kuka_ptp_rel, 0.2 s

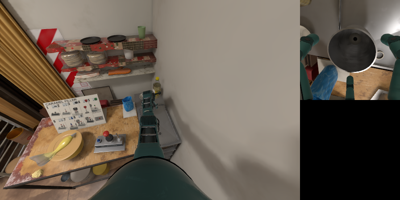R joints -2 48 39 -15 -38 -161, 723 -2 1006, 17 -3 -98, -97 17 -17, 134, tips 0 -75 152, 65 38 152, -65 38 152. Torso joints 840. Base. Head 0 48. Camera 109 0 1733, 67 0 -74, 0 -100 0

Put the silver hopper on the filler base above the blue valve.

PTP_REL {A1 0.20, A2 1.28, A3 -6.23, A4 -1.60, A5 4.81, A6 1.94}
GRIP(134.1)
